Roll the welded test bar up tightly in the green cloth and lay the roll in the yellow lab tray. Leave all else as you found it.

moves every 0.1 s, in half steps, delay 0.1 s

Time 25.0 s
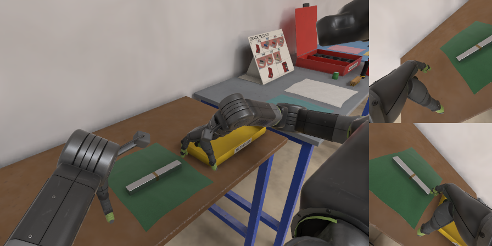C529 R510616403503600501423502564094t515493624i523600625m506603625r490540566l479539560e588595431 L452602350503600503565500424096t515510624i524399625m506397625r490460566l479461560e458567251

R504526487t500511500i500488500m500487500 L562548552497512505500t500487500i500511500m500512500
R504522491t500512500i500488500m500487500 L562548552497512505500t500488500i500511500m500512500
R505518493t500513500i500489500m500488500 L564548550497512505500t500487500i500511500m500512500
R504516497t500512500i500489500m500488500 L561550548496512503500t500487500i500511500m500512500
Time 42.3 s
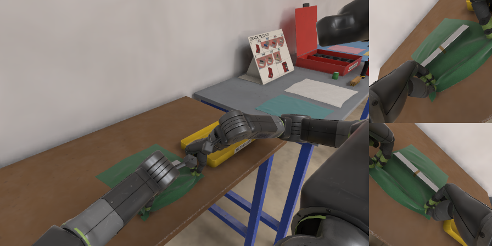C529 R508628403496600495422500563000t514539625i523548625m503548626r490543556l478542551e594604429 L472631372497600498557500418000t516461625i523448625m505452626r491459557l479460552e451574282

Lr499499499
Ll500499499
Lr499498499
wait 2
L503502495
L501498496
R498498502 L500492500
R495496505500502500500 L497484505500498498500
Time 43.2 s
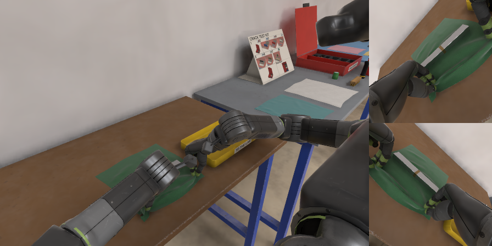C529 R508629404496600495422500563000t514539625i523548625m503548626r490543556l478542551e594604429 L472631372498600498557499418000t516461625i523448625m505452626r490457556l478458551e451574282

R493490505496516499500 L492476510504488491500
R489482508493528497500 L486472513507480482500
R482466515488526492500 L480464522500482480500
R472456527486518488500 L473456533493488481500
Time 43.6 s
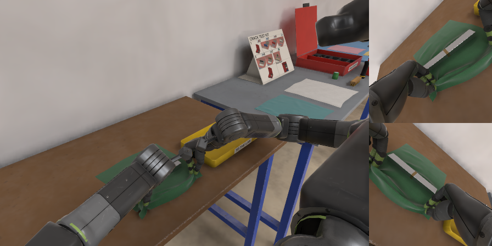C529 R506627405496600493428502570000t514539625i523548625m503547626r490543556l478542551e591604428 L470627373504600500563498422000t516460625i523448625m505452626r490457556l478458551e451573282

R461460544483508487500 L464460547487496484500
R453474555483502485500 L455474557485498484500
R450494560481500483500 L452496559481500483500
R451514557481500483500 L453514557481500483500
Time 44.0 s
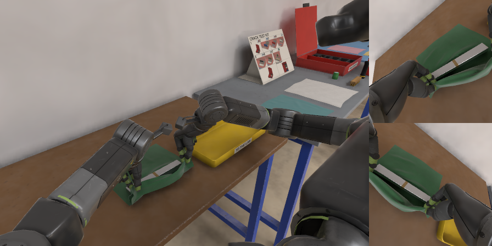C529 R499620412505598482435516574000t514539625i523548625m503547626r490543556l478542551e582598427 L463620382516598493565484426000t516460625i523448625m505452626r490457556l478458550e451570290

R459536552481500483500 L460534548481500485500
R469548540485500486500 L470546536486500488500
R484536523 L483534519491500494500
R495514507
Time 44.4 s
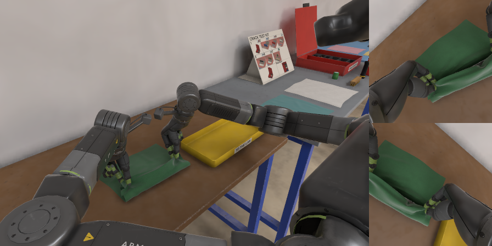C529 R491626422517594469438534571000t514539625i524548625m503548626r490543556l478542551e574595424 L455626391527594480562467429000t516460625i523448625m505452626r490457556l478458550e453572304

hold
R502502500500500500500
R502500500 L502510498500500500500
hold
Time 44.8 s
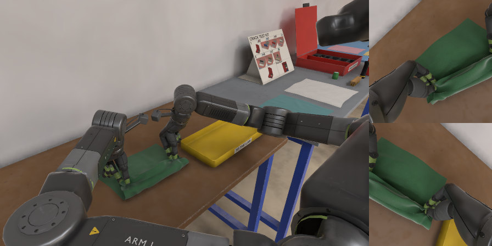C529 R490628423517593469438535571000t514539625i524548625m503547626r490543556l478542551e573595423 L454627392529593479562465430000t516460625i523448625m505452626r490457556l478458550e453572306

hold
hold
hold
L505506495
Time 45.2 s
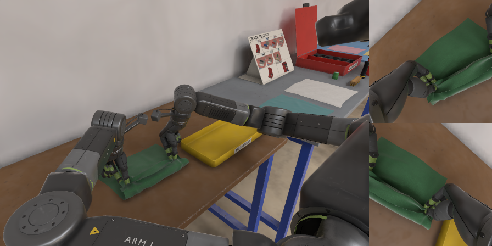C529 R490628423518593468439535570000t514539625i524548625m503547626r490543556l478542551e573595423 L454627393529593479562465430000t516460625i523448625m505452626r490457556l478458550e453572306

hold
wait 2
R499498504 L500504500
R495498507 L497506505
R492500510 L493508507
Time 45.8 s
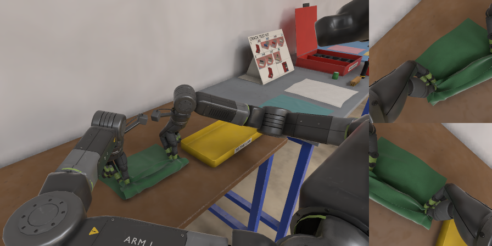C529 R490628423518593468439535571000t514539625i524548625m503547626r490543556l478542551e573595423 L454627393529593479562465430000t516460625i523448625m505452626r490457556l478458550e453572306

R492504510 L491510508
R495504507
hold
hold
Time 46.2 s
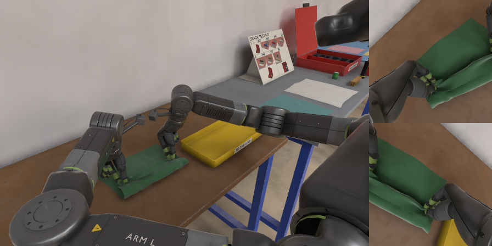C529 R488629425518593468439536570000t514539625i524548625m503547626r490543556l478542551e572594422 L452628394529593479562465430000t516460625i523448625m505452626r490457556l478458550e454573308

hold
hold
hold
R499496504500500502500t502518493i498495498m502493495r500500501 L498500502500500502500t501484494i499505498m500507496l500500501
R495494507503500504500t501505497i500506501m502503498r500499502l500500502 L495496507503500504500t500497498i500495500m501495499r500501502l500500503
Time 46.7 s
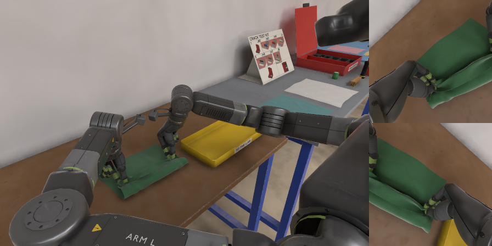C529 R488629425518593469439535571000t514539625i523548625m503547626r490543556l478542551e572594422 L452628394529593479562465430000t516460625i523448625m505452626r490457556l478458551e454573308

R492488512505500505500t501487499i501518502m502521500r500498506l501497504 L494492509505500505500t499514500i500487501m501480500r500502507l501502507
R492484512507500507500t500480499i501524501m501525500r500497507l501498507e501486504 L492484510508500509500t498521500i500483501m500476500r501503507l501502505
R492476512512500510500t500479500i500523499m501522500r500499507l501498506 L490476512512500512500t498523500i500484500m500480499r500501507l500501503
R490472514517500513500t500488500i500513498 L490470514517502515500t499512500i500488500m500489500r500500505l500500502
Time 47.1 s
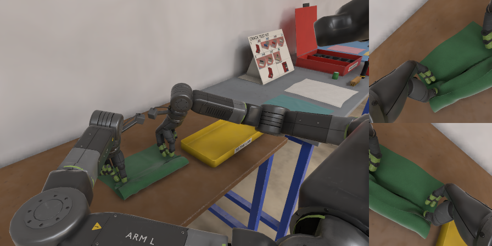C529 R485627428514595472437530572027t515526624i524566627m506568626r490540562l479539556e571593422 L450627397525595482563470429026t515474625i524434626m506432626r490460562l479460556e454573308

R483478519521492513500m500504500r500500502l500500502 L486476513516508520500m500496500r500500502
R476486525526482512500r500500501 L482484513514518524500r500500501
R472494527528476511500r500500501 L480494514513522526500l500500501
R475498529528476511500 L480500514513524526500
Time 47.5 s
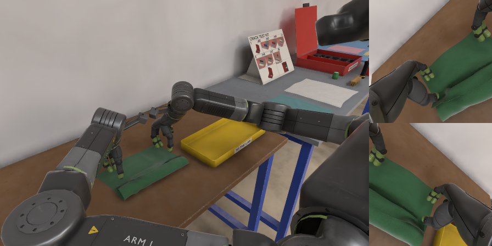C529 R480623433507599491428511569042t515518624i524575625m506575625r490540566l479539559e572591423 L445623400508599492559489420041t515482625i524425626m506425626r490460566l478460558e453572305

R477514529519484507500 L478516516509516519500
R479528528511492504500 L479528518506510511500l501500501
R485526517 L486524515
R495510507 Ll501501501
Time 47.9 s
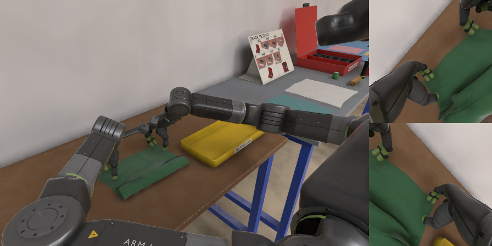C529 R476627439504600501423503563042t515518624i524575625m506575625r490540566l479539559e571592423 L441627403499600496552498415041t515482625i524425626m506425626r490460566l479460559e453574305

L502498500
hold
hold
R503502504500500502500 L501500504
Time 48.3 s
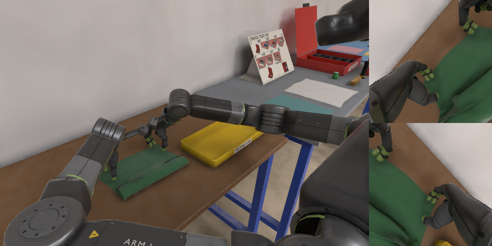C529 R475627439504600501423502563042t515518624i524575625m506575625r490540566l479539559e571592422 L441628404498600497552498415041t515482625i524425626m506425626r490460566l479461560e453574305

R503510508 L499506508502500502500
R503514508502498502500 L499510508
R503516504 L501512504
R502512500 L502510502
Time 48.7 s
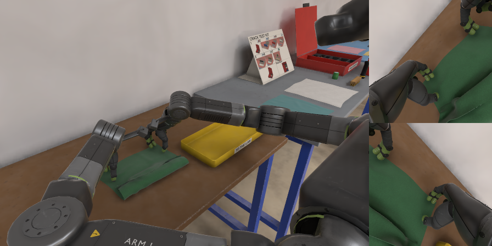C529 R475630440503600502422501563042t515518624i524575625m506575625r490540566l479539559e572593422 L440630405498600497552499415041t515482625i524425626m506425626r490460566l479461560e453575306

R502508500 L504508499
R504508499 L504508499
L502510500
Rt500501500i500501501
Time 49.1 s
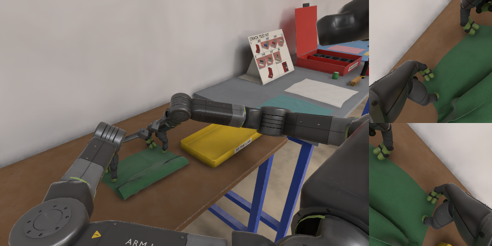C529 R475631440502600502422500563042t515518624i524574625m506575625r490540566l479539559e572594422 L440631405498600498552500415041t515482625i523425625m506425626r490460566l479461560e453576306

hold
Lt501499500m500499500
hold
Li501499500
Rt500502500i500497500m500497500 Lt500496500i501503500m500503500
R504508497t500504500i500495500m500495500 L504508497t500494500i500505500m500505500
R505508495m500495500 L505508495m500505500
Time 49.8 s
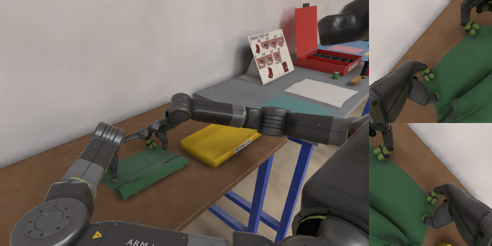C529 R475631440502600503422500563040t515519624i524573625m506574625r490540566l479539559e572594422 L440631405498600498552500415040t515482625i524426625m506427625r490460566l479461560e453576306

Rt500504500i500495500m500495500 L507508495t500494500i500505500m500505500
R507508493t500504500i500495500m500495500 L507506493t501494500i500505500m500505500
R507508493t500504500i500494500m500495500 L507506495t501494500i500505500m500505500
R507508493t500504500i500494500m500495500 L507506495t501494500i500505500m500505500
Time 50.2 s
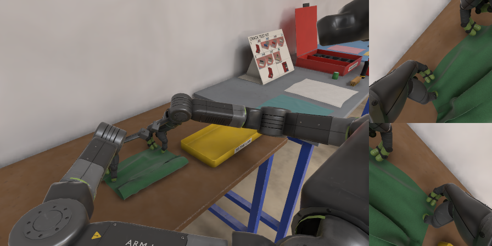C529 R475631440502600502422500563031t515523624i524570626m506567626r490540566l479539559e572594422 L441631405498600498552500415029t514476625i524432625m506433625r490460566l479461560e453576306

R507508493498500498500t500504500i500494500m500494500 L507506495t501493500i500505500m500505500
R507508493t500504500i500493500m500494500 L505508495t501493500i500505500m500505500
R507508493t500504500i500493500m500494500 L505508495t502493500i500505500m500505500
R507510495t500504500i500493499m500494499 L505508495t502492499i500505500m500505500
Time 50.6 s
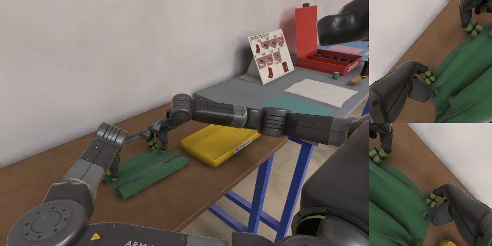C529 R476631439501600502422500563020t515528624i524564626m506560626r490540566l479539559e573595423 L441631404498600498552500415018t513472625i524437625m506439625r490460566l479461560e453576305

R507510495t500504500i500493499m500494500 L505506495t502491499i500505500m500505500
R507508495t500504500i500493500m500495500 L505506495t502491499i500505500m500505500
R505508495t500504500m500495500 L505506495i500505500m500506500
R505508495t500504500i500495500m500495500 L505506495t501494500i500505500m500506500
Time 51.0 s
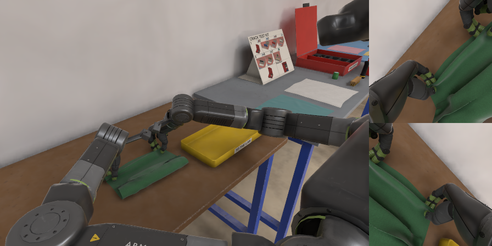C529 R476631438502600502422500563008t515532624i524556626m506554626r490540566l479539559e573595423 L442631403498600498552499415005t514464625i524443625m506445626r490460566l479461560e453576305

Rt500505500i500494499m500495500 L506508497t501494500i500505500m500506500
Rt500505500i500494499m500495500 Lt501494500i500505500m500506500
Rt501505500i500495499 L504508497t501497499i500506499m500502499
Rt501504499i499499500m500497499 L504508497t501493498i499503499m500504498
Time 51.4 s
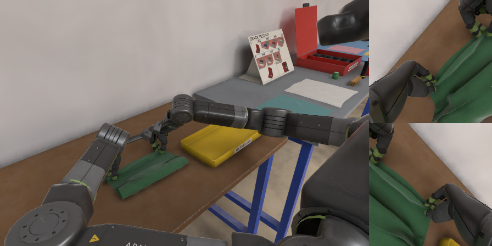C529 R477631437502600502422500563000t515535625i524550625m507549626r490540566l479539559e573595423 L442630403497600498552500415000t514463626i524448626m507449627r490460566l479461560e453576304

Rt501512497i498496499m499494497r500500498l500500499 Lt501485495i498506498m499507496r500500498l500500498
Rt502518494i497493497m499491495r500500497l500500497 Lt502479493i497507497m499511495r500500497l500500497
Rt502520493i498491497m498490495l501500497 Lt503477491i497509496m498512494l501500497
Rt502520493r500500497 Lr500500497l501499497
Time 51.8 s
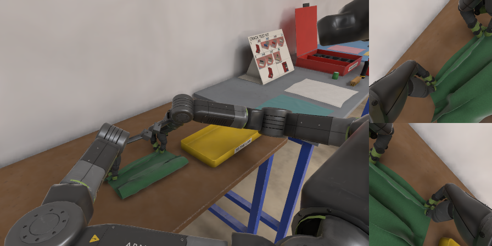C529 R477631437502600502422500563000t515536625i523549625m507549626r490540564l478539558e573595423 L443631403497600498552500415000t514462625i524450626m508449626r490460564l479461557e453576304

Rr500500497l501501498 Lr500500497
R504508499l501500498 Ll500500498
Rm502492496r500500497l500500498 Lt503478492r500500497l500500498
R504506499t502519493l500500498 L500504498l500500498
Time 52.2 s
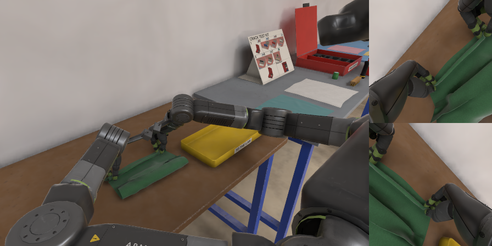C529 R477631437502600502422501563000t515537625i524548625m503546625r490540561l479540555e573595423 L443631403498600498552500415000t514461625i523449626m504450626r490460561l479460555e453576304

R502504500r500501497l500500498 L500500498r500499497l500499498
R504498497t501520493i497491497l500501498 L503494495l500499498
R507490493r500501498l500501498 L506486491
R510482490496508503500 L508478488504494497500r500499499l500499499
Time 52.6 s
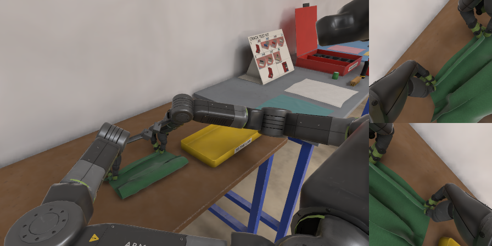C529 R477630437503600501422501563000t517537625i525548625m508547626r490541558l479540552e573595423 L443630403498600497552499415000t514461625i523449626m504450626r490459558l479459552e453576304

R512476490493520507500r499501499l500501499 L510474488509482492500l500499499
R518472485490526512500 L514472485510476490500r499499499
R524468475492522512500 L519470480508476490500r499499499
R532464466494516509500r500501499 L528464473507484493500
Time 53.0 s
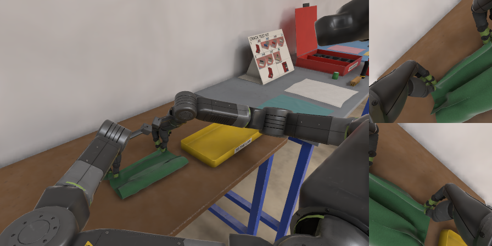C529 R479626434497600497431500572000t517537625i525548625m508547626r490542557l478541551e575596424 L445626400503600503562501421000t514461625i523449626m504450626r490458557l478458551e452575301

R541464456499508504500 L536460465506492497500r500498499
R548468451502502502500r500501499 L543466458504498501500
R553478446502498502500 L548478451503500504500
R553490446503500504500e529510513 L548490449503500504500
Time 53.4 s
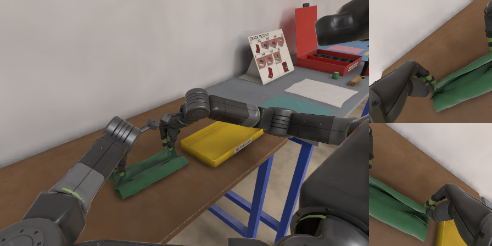C529 R487619426493600497435498576000t517537625i525548625m508547626r490543556l478541551e579597426 L452619393504600507566503425000t514461625i523449626m504450626r490457556l478458551e451572294

R553498446503500504500 L548500451505500503500
R550506448505500503500 L545508455505500503500
R546514451504498501500 L541516458503500504500
R541520456502498502500 L538520461
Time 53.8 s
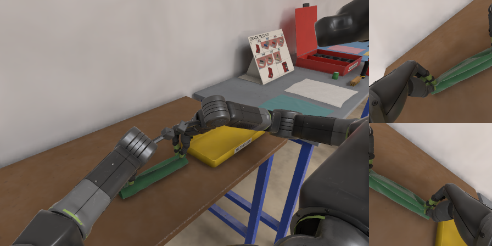C529 R497620415490599500435494576000t517537625i525548625m508547626r490543556l478541551e585600428 L461619384501599511566507425000t514461625i523449626m504450626r490457556l478458551e450573285

R534520463502500502500 L532520466500500502500
R524516475 L524514477
R514510485
hold
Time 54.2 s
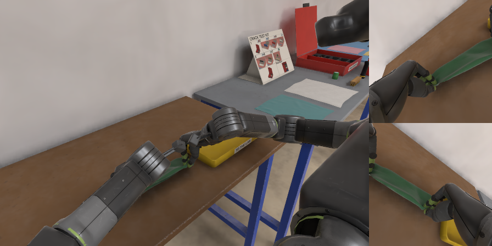C529 R503623409489599501435492575000t517537625i525548625m508547626r490543556l478541551e588604427 L466623378500599511566509426000t514461625i523449626m504450626r490457556l478458551e451575281

hold
hold
R502496500
hold
hold
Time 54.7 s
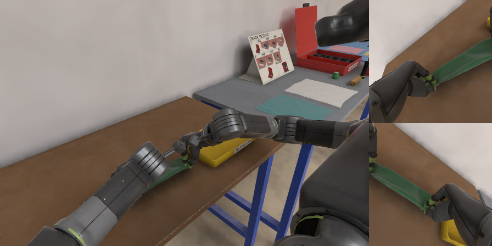C529 R503624409489599501435492575000t517537625i525548625m508547626r490543556l478541551e589605427 L466623378500599511566508426000t514461625i523449626m504450626r490457556l478458551e451575281

hold
hold
R507506495505500505500 L509504492507500505500
R510512490510500508500 L514510485512500510500
R514518485512500510500 L517516483512500512500
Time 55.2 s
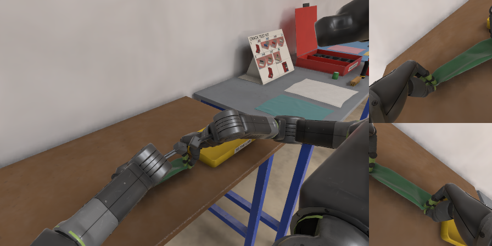C529 R503624408487599503435489575000t517537625i525548625m508547626r490543556l478541551e589605427 L467624377498599514566511426000t514461625i523449626m504450626r490457556l478458551e451576280

R514516487512500512500 L516516485512500512500
R512516490512500512500 L512518488512500510500
R509514492512500510500 L510516490512500510500
R507512493510500508500 L509512494510500508500
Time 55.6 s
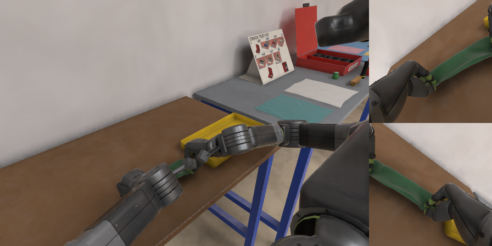C529 R505628406479597512436478574000t517537625i525548625m508547626r490543556l478541551e592608427 L469627375490597522565523427000t514461625i523449626m504450626r490457556l478458551e451579276

R505510495507500507500 L507508495507500507500
L506504497
hold
hold
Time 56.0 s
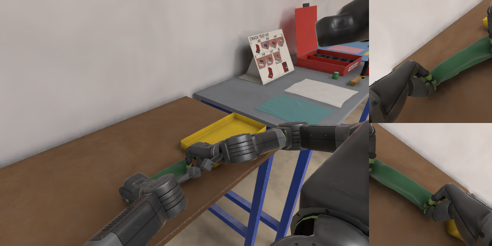C529 R505629406476596516437472573000t517537625i525548625m508547626r490543556l478541551e594610426 L469629374487595527564529428000t514461625i523449626m504450626r490457556l478458551e452582275

hold
R506496497493500493500e497490505 L506498497493502493500
R509492492485500486500t499511496i498501500m499501498r500499502l500500501 L507498493485502486500t502489496i500501499m502502497r500501502l500501501
R512492488481498483500t499493499i500515502m500516500r500498506l500499503 L510496488478500482500t501508499i501488501m502485500r500502505l500501503
R516496485478498482500t498481500i500525502m499524501l501498507 L514498485476500480500t501521499i501477500m502477500r500504507l501503506e496474511
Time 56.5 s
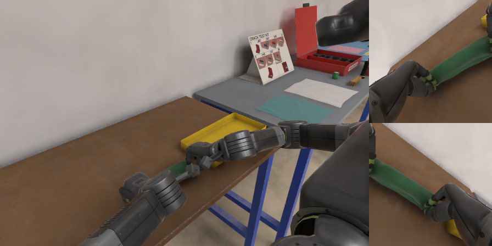C529 R506629404481598510436480574000t516537625i524549625m507549625r490542557l478541552e592609426 L470629373493598520565520426000t515460625i524448626m505448626r490457557l478459551e451580276

R517498483478500480500t499477500i501526499m500526500l501498506 L519496482476500480500t500526500i501476499m500481499r500502507l501502507
R519496480478500482500t499483500i499518498m499518499r500500502 L519496480478500482500t500519500i499482499m500483499
R520498478483500485500t500493499m499509499r500500502l500500502 L522498478483500487500t500508500i499493500m500488499r500499503
R522498478488500490500t500499500m499503500r500500502l500500502 L522498478488500490500m500494500r500500502l500500501
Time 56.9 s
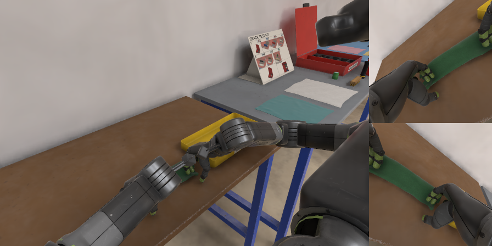C529 R509629401493600497434498575043t515517625i525575626m507575625r490541562l479539558e590608426 L473629370505600506566502425042t515482624i524424625m506427625r490460564l479461558e451576277

R524498475493500495500r500500502e498500498 L524498475m500500501
R524498473495500497500r500500502e501490506 L524496475497500496500t500499500
R524496475r500500502e499482508 L522496476m500502500
R519486480500500500500e498476511 L519488480
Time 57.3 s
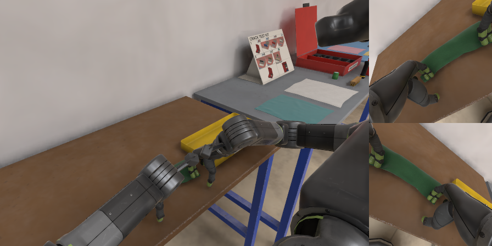C529 R514629396498600490434506575047t515516625i523577625m506578625r490541565l478539560e590608426 L478629365509600501566495425047t515484624i523423626m506422626r490460566l478461559e451576276

R507466493500500502500e491456518 L511466492502500500500
R489444506501500506500e488428526 L498442511506500499500
R460444527498502511500e492430524 L479442542509502496500
R437456544495502515500e496456513 L463456568513502494500
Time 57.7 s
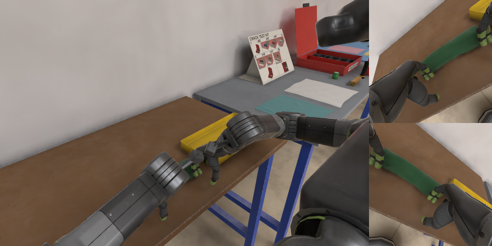C529 R514623394497600491434505575047t515516625i523577625m506578625r490541566l478539560e589600429 L480623363510599503566495425046t515484624i523423626m506423625r490460566l478461559e451573274

R427476556493502516500e497486505 L455476579515500493500
R427486560495500515500e496498501 L453486579515500493500
R439504556498500511500e495504497 L455504567
R450516550e492516491 L459518554
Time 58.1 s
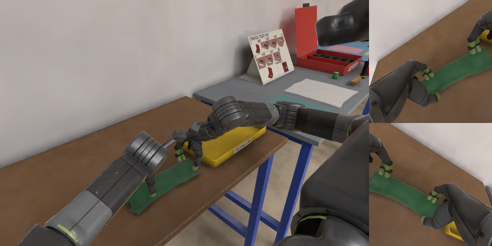C529 R500617404487598487435502576047t515516625i523577625m506578625r490541566l478539560e587594431 L471617378515598511565499424046t515484624i523423626m506423625r490460566l478461559e451573279

R473516531e494520491 L475518531
R490508514 L490508512
hold
hold
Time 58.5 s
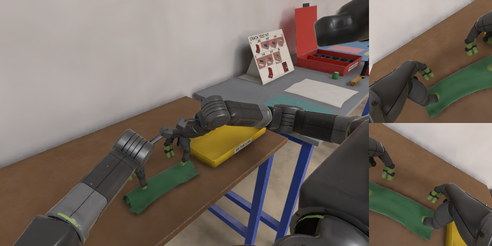C529 R493620411485598487435501576047t515516625i523577625m506578625r490541566l478539560e586596430 L465620385516598513565499424046t515483624i523423626m506423625r490460566l478461559e451574284

hold
hold
R507508505502498498500 L500508498497496505500
R512518508505496495500 L497516496495494507500
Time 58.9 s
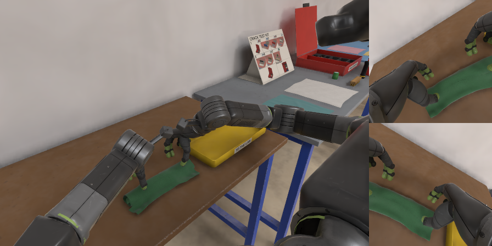C529 R493620411485598487435500576047t515516625i523577625m506578625r490541566l478539560e586596430 L465620385515598513565500424046t515483624i523423626m506423625r490460566l478461559e451574284

R512526508 L499524496
R506526501 L501524496499498504500
R506526497 L505526495
R505522493 L507522495
